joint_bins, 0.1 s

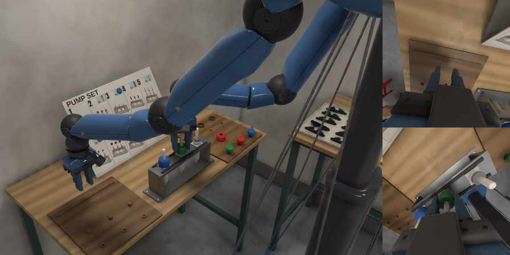R joints -40 17 78 0 -95 68, 431 80 938, 0 0 -100, -47 -88 1, 38. L joints 20 32 44 0 -76 -20, 573 394 888, 0 0 -100, 0 -100 0, 30. Torso joints 845. Base. Camera -261 859 1710, 53 -64 -55, -76 -65 2

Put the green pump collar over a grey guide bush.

128 128 129 128 128 140 91 128 128 128 128 128 128 80 128 128 128 128
